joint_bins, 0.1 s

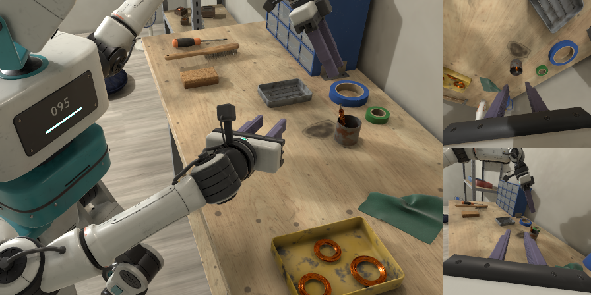R joints 83 12 -68 69 -50 50 -59, 527 183 181, -6 97 -25, 99 8 10, 38. L joints -21 129 26 82 -59 61 -164, 578 445 196, 55 -1 -84, -8 99 -7, 46. Torso joints 274. Camera 768 -458 678, -37 68 -63, 88 47 -1

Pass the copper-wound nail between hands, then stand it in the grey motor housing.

done
